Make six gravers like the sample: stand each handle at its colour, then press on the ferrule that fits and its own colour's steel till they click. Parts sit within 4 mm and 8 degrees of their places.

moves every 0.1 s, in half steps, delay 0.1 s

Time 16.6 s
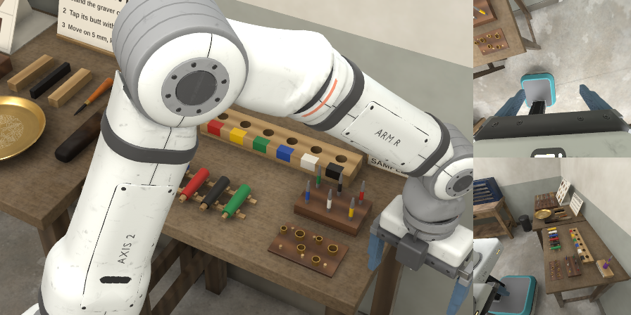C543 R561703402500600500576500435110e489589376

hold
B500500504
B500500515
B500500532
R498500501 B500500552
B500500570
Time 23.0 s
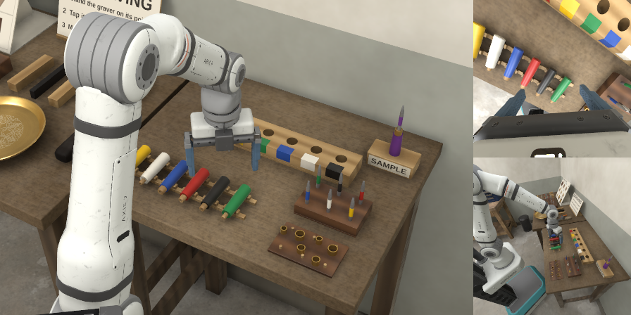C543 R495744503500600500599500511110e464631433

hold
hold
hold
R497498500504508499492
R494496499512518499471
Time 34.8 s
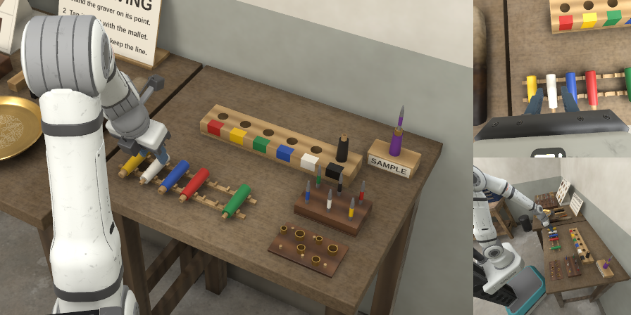C543 R460750521520592534586500450036e449630436

R497540500
R499540498
R499530498
R500516500500500500476
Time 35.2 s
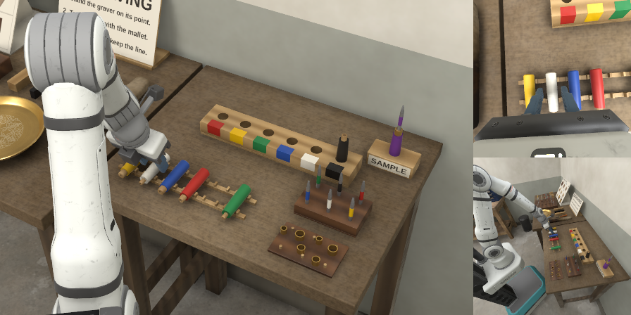C543 R459757521520592534586500450036e449632440

hold
hold
R500500500
hold
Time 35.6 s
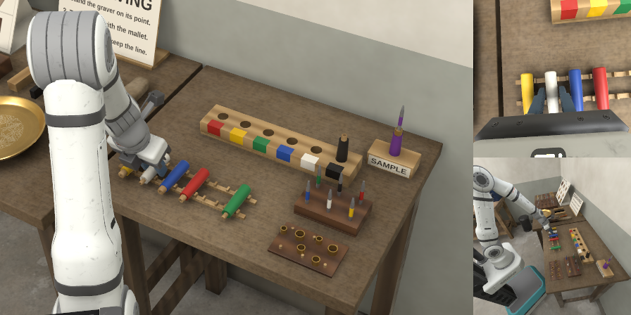C543 R459759521520592534586500450024e449632442

hold
R500498500
R500482500
R503462500498500501500
R511432501494496499500
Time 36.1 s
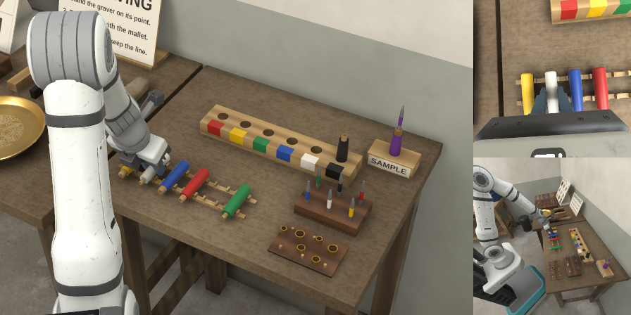C543 R459757521520592534586500450020e449631439

R521414501488492497500
R545412503472482494500
R567424504460472491500
R583446506449466490500
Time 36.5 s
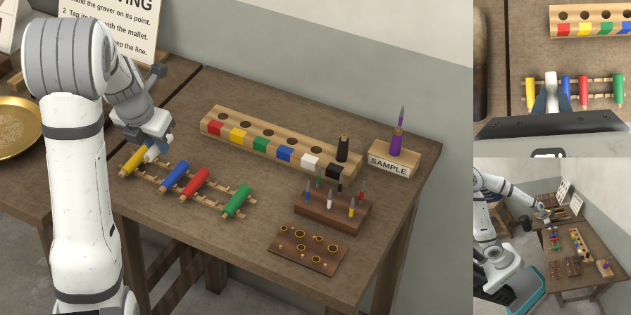C543 R464742521520594527589494455020e450629432

R591466505444464488500
R595480504443462486500
R598486505443462486500
R598488505443462486500
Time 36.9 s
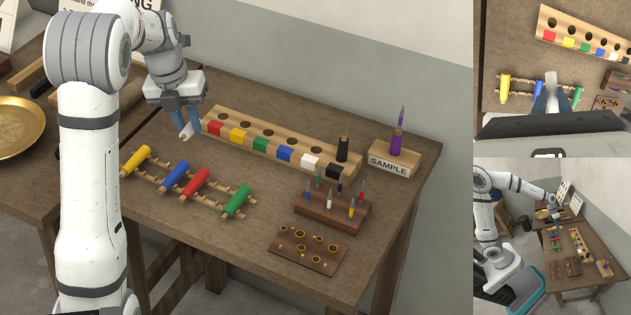C543 R484733522525597493596474489020e457635446

R600488508445462485500
R600486508445462485500
R602482506445462485500
R601482509443462486500
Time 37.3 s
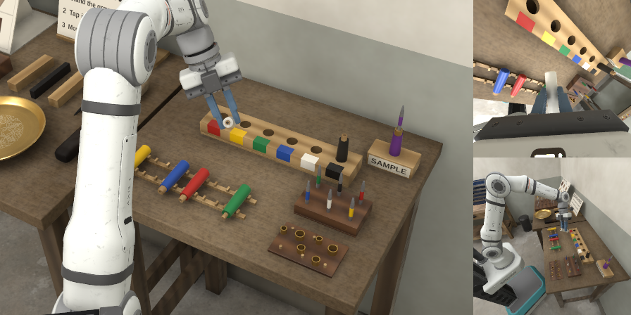C543 R501731523536588469593469521020e462642458

R603482511443460486500
R603484511443460486500
R603486511445460485500
R602498514445462485500
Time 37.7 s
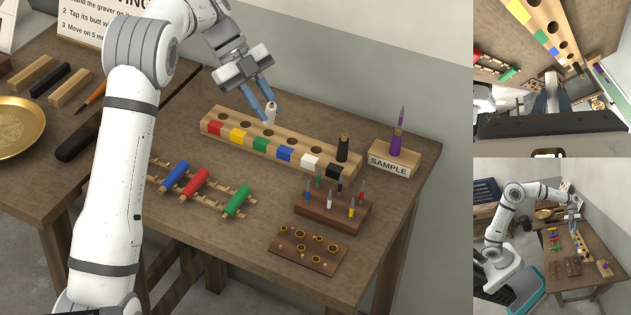C543 R523726525556565449578479559020e469655472

R596514516448462485500
R578540515457468488500
R557560511469476489500
R533564507482486494500
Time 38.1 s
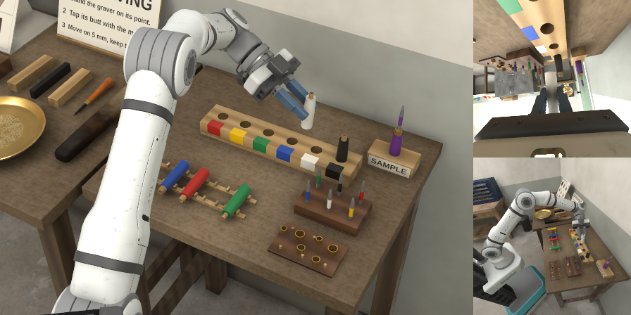C543 R540731528572543445562497579020e474666480

R515552503492492496500
R504526499
R500510500
hold
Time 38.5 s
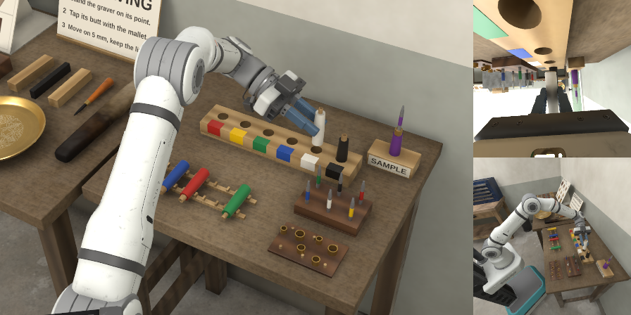C543 R543739528576537447558500582020e475670482

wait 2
R500504500
R502510499
R502520499498500501500
R499526498
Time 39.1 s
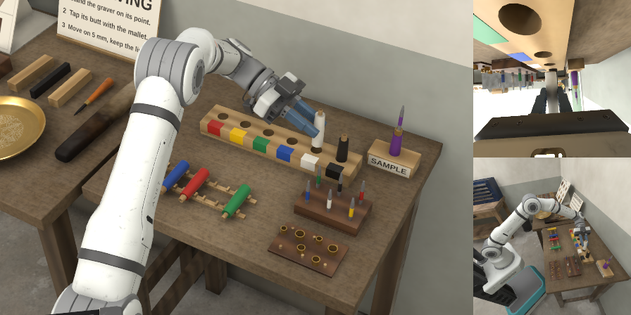C543 R544741528576538447557500582020e475671483

R499532498
R500536500
R500534500
R500526500
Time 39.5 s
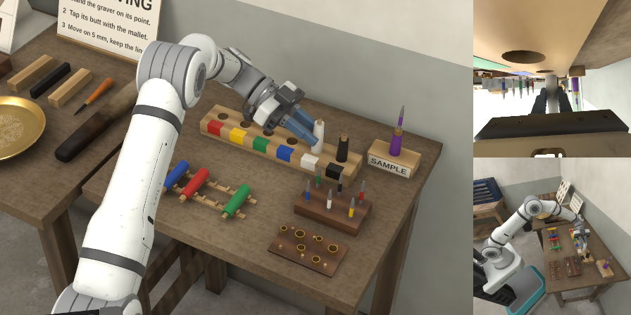C543 R543747528576538447557500582020e476674485

R500516500
R500510500
hold
hold
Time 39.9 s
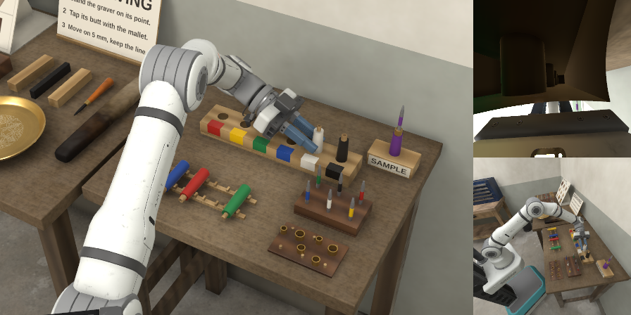C543 R543751528576538447557500582020e476676486

R502502499501500502514
hold
hold
hold
